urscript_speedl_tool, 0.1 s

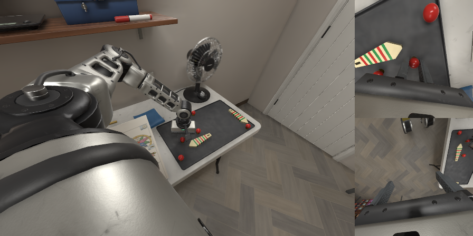R 338 126 57, 0 100 0, -66 0 75, 110. L 28 558 386, 0 100 0, -100 0 4, 25. Base. Head 49 46. Camera 1327, 0 72 70, 100 0 0

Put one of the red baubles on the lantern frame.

speedl(in_tool([0.000, 0.000, 0.000, 0.00, 0.00, 0.00]), a=5) # right
rq_move(0) # right
speedl(in_tool([-0.012, 0.011, -0.131, 0.00, 0.00, 0.04]), a=5) # left
rq_move(255) # left
set_base([0.000, 0.000, 0.00])
set_head([0.00, 0.00])
